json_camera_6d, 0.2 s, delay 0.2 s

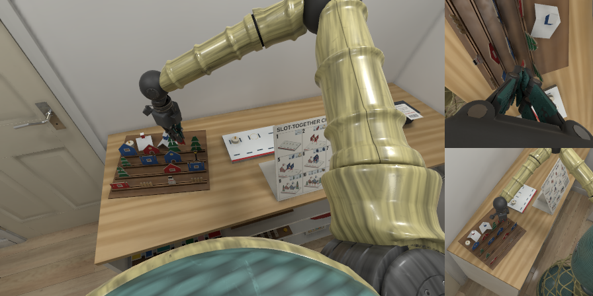R -176 -46 797, 11 61 79, 48 -73 49, 2. Base. Head -24 49. Camera 741, 0 -66 -75
{"arm": {"position": [-0.176, -0.046, 0.797], "rotation": [-0.870, -0.321, 0.373, 0.479, -0.726, 0.494], "gripper": 0.002}, "base": [0.000, 0.000, 0.000], "head": [-0.411, 0.847]}

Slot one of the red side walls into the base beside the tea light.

{"arm": {"position": [-0.088, -0.080, 0.833], "rotation": [-0.737, -0.466, 0.489, 0.657, -0.663, 0.357], "gripper": 0.000}, "base": [0.000, 0.000, 0.000], "head": [-0.410, 0.847]}
